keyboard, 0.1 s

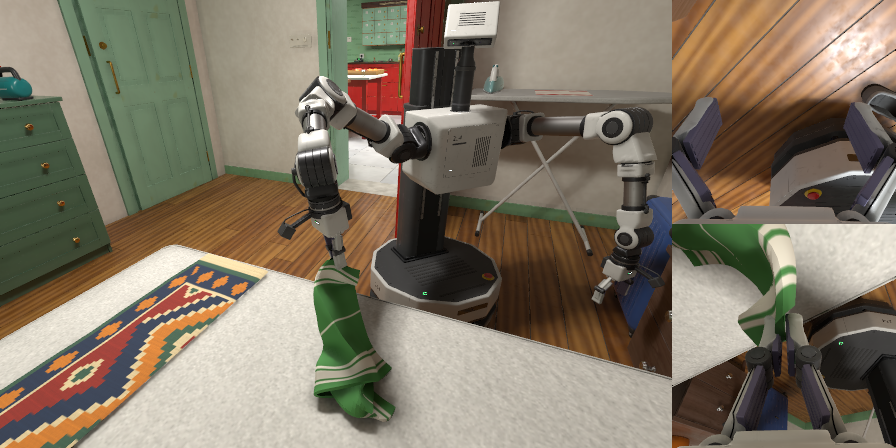R -7 409 637, 16 99 5, -51 4 86, 3. L 835 715 865, 0 100 0, -94 0 -33, 96. Camera 1122, -1 45 89, 100 3 0

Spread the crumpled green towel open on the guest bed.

R> a7 f13 w14 i3 q3 j2 x3
